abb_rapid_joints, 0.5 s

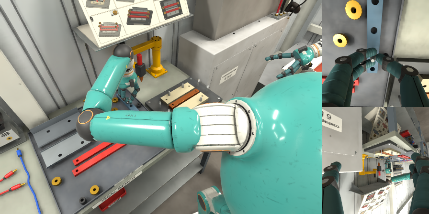R joints 13 58 27 119 110 -80 -138, 398 -284 151, 26 79 -56, -95 31 0, 126, tips 0 -75 146, 12 74 147, -12 74 147. L joints 53 73 -22 101 -103 100 -36, 482 385 59, 0 1 -100, 37 -93 -1, 0, tips 0 9 145, 12 -6 146, -12 -7 146. Torso joints 416. Base. Camera -146 431 683, 64 -20 -74, -29 -96 0
T_ROB_R: MoveAbsJ [13.1,58.1,26.5,119.1,110.0,-80.1,-138.1], vmax, fine, tool0;
T_ROB_R: g_MoveTo 126.1;
T_ROB_R: Set_thumb [0.0,-74.9,145.6];
T_ROB_R: Set_index [11.5,73.7,146.7];
T_ROB_R: Set_middle [-11.5,73.7,146.7];
T_ROB_L: MoveAbsJ [52.9,72.6,-22.1,100.7,-103.3,99.9,-35.9], vmax, fine, tool0;
T_ROB_L: g_MoveTo 0.0;
T_ROB_L: Set_thumb [0.0,9.0,144.5];
T_ROB_L: Set_index [11.5,-5.7,145.9];
T_ROB_L: Set_middle [-11.5,-6.9,146.1];
Set_torso [416.1];
Set_base [0.0,0.0,0.0];

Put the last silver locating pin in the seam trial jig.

T_ROB_R: Set_index [11.5,73.6,146.8];
T_ROB_R: Set_middle [-11.5,73.6,146.8];
T_ROB_L: MoveAbsJ [45.9,76.7,-18.4,113.2,-99.9,98.7,-27.8], vmax, fine, tool0;
T_ROB_L: Set_thumb [0.0,2.8,141.9];
T_ROB_L: Set_index [11.5,-1.3,144.2];
T_ROB_L: Set_middle [-11.5,-1.7,143.5];
